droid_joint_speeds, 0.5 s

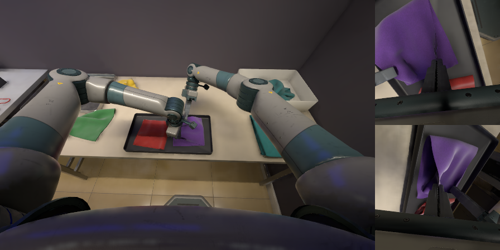R joints 73 2 -91 43 -69 95 -57, 598 32 60, -57 20 -80, -82 -19 54, 2. L joints 78 24 -107 116 64 -76 -9, 493 64 35, 10 0 -99, -95 28 -10, 2. Torso joints 766. Base. Camera 129 3 679, 56 2 -83, 3 -100 0

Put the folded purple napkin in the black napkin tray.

[0.05, -0.02, -0.05, 0.07, -0.08, -0.09, 0.21, 1.00, -0.08, 0.05, -0.02, 0.23, -0.39, -0.12, 0.48, 0.98, 0.000, 0.000, 0.000, 0.000]
